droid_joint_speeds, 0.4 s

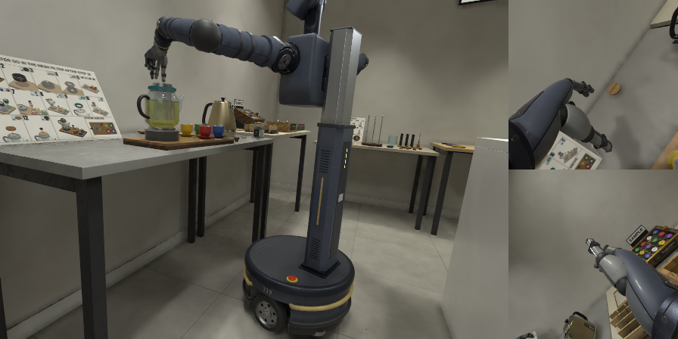R joints 30 115 -70 87 53 76 133, 389 -547 1170, 36 93 8, 90 -37 23, 0, tips 64 96 80, 23 80 105, 5 84 111, -13 79 106, -32 68 91. L joints 34 87 -19 104 90 -58 3, 522 447 1065, 16 -5 -98, -96 21 -17, 96, tips 15 11 124, 24 -104 125, 7 -104 126, -10 -40 66, -21 -39 60. Torso joints 668. Base. Camera -601 1156 931, 61 -77 -19, -77 -63 7

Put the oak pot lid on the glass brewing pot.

[0.00, 0.00, -0.01, 0.00, 0.00, 0.01, 0.00, 1.00, 0.000, 0.000, 0.000, 0.000, 0.000, 0.000, 0.000, 0.000, 0.000, 0.000, 0.000, 0.000, 0.000, 0.000, 0.000, 0.77, -0.94, -0.40, -0.69, -0.77, -0.50, -0.04, 0.00, 0.000, -0.008, 0.001, 0.000, 0.004, 0.002, 0.000, 0.003, 0.000, 0.000, 0.000, 0.000, 0.000, 0.000, 0.000, 0.002, 0.000, 0.000, 0.000]
